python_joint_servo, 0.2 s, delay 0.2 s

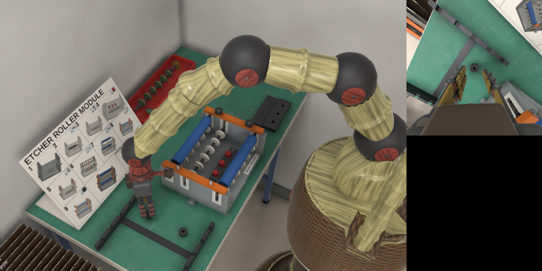R joints -27 34 35 76 0 34 -12, 588 280 54, 0 0 -100, 62 -78 0, 44. Torso joints 361. Base. Camera 95 818 1232, 31 -57 -76, -88 -48 0
arm.servo_j([-0.464, 0.598, 0.606, 1.334, -0.002, 0.601, -0.202])
arm.gripper.move(0.044)
torso.move(0.361)
base.move(0.000, 0.000, 0.000)

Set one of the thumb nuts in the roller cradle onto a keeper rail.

arm.servo_j([-0.466, 0.661, 0.622, 1.300, -0.002, 0.553, -0.400])
